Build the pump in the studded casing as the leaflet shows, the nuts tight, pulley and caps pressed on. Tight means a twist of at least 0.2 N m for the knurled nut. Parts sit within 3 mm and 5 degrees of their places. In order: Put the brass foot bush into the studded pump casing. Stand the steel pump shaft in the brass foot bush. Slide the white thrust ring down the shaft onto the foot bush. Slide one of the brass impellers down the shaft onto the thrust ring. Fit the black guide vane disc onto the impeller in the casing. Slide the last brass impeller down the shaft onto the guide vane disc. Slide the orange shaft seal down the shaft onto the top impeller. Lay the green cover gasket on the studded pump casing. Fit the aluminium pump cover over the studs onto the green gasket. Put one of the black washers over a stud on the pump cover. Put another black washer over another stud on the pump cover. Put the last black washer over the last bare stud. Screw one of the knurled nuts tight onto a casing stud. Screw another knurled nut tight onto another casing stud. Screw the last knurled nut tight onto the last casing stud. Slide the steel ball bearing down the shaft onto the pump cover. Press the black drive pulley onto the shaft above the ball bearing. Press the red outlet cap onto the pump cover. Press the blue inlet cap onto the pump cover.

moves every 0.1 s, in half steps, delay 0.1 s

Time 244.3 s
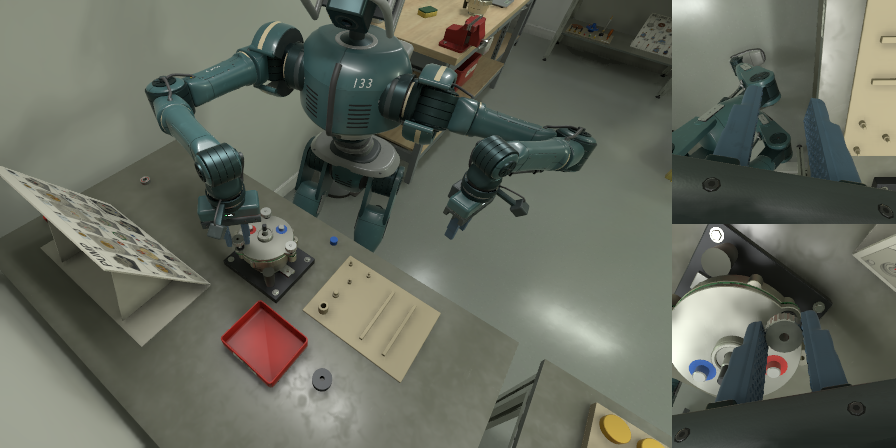C551 R458657360500600500403500477026e417612422 L578653370500600500423500436032e640619407

hold
R499500502
R499502504
R498506507
R496506509
R496506509
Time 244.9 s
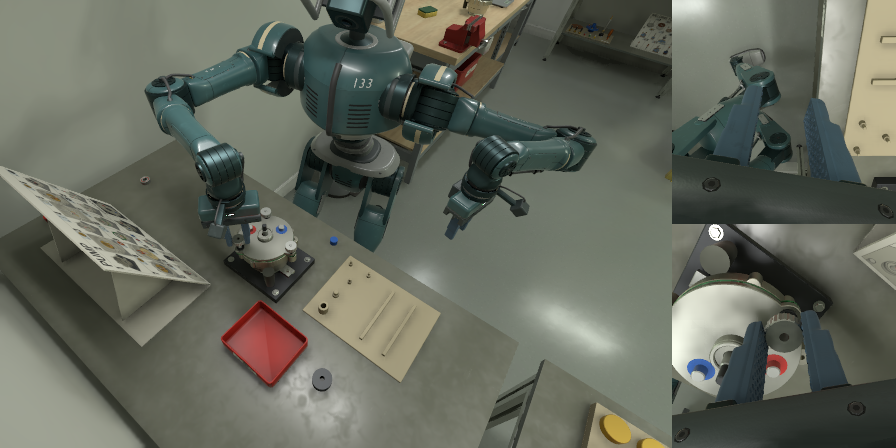C551 R458658361500600500403500477026e415613423 L578653370500600500423500436032e640619407

R498504507
R499506504
R499510502
R499512502
R500512500
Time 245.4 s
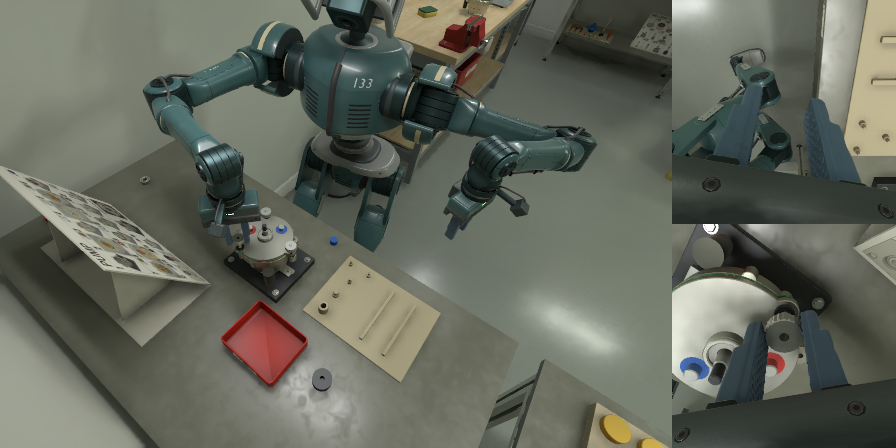C551 R457660363500600500403500477026e414614424 L578653370500600500423500436032e640619407

R500512500
R500512500
R500512500
R500512500
R500508500
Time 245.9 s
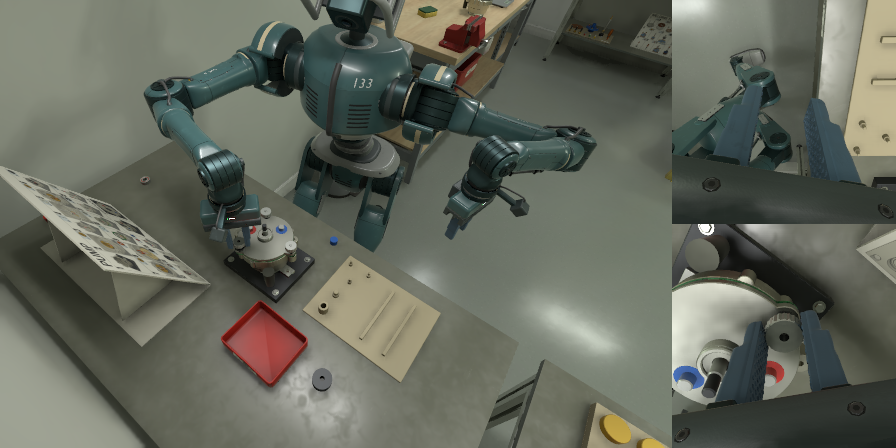C551 R457663363500600500403500477026e414616424 L578653370500600500423500436032e640619407

R500506500
hold
hold
R500506500500546500500
R500506500500594500500
R500506500498614501500
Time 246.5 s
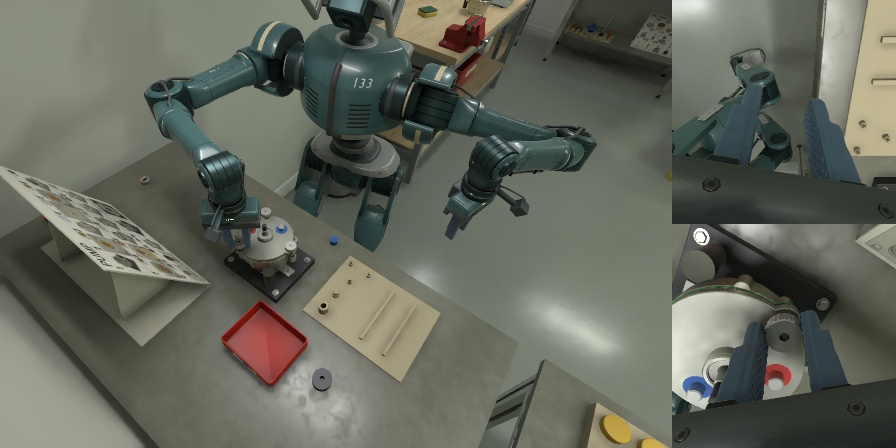C551 R457663363500600500400500498026e414616424 L578653370500600500423500436032e640619407

R500506500498616501500
R500506500499618498500
R500506500499618498500
R500506500499618498500
R500506500499616498500e497498503
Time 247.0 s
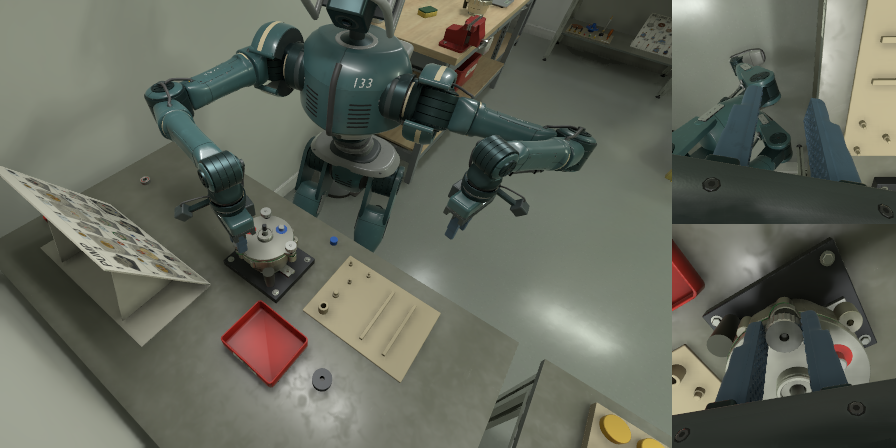C551 R457663363500600500458500591026e414616424 L578653370500600500423500436032e640619407

R500506500499616498500
R500506500500618500500
R500506500498618501500
R500506500498618501500
R500506500500618500500
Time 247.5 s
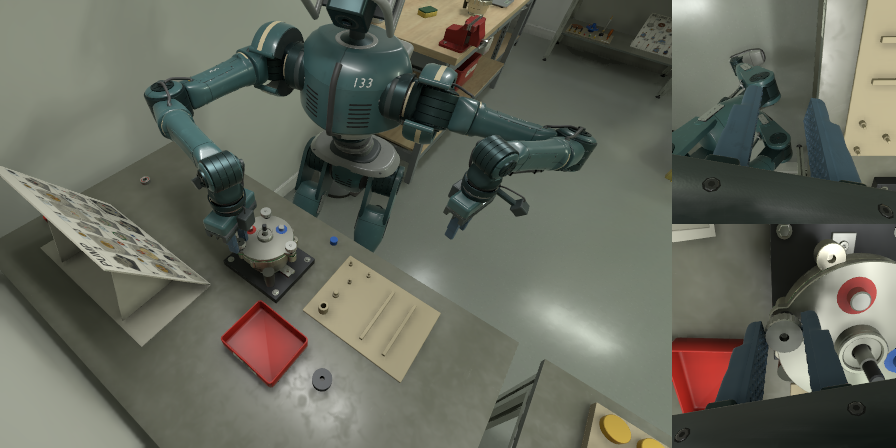C551 R457663363500600500557500582026e414616424 L578653370500600500423500436032e640619407

R500506500499616498500
R500506500498616499500
R500506500498616501500
R500506500500616500500
R500506500500618500500
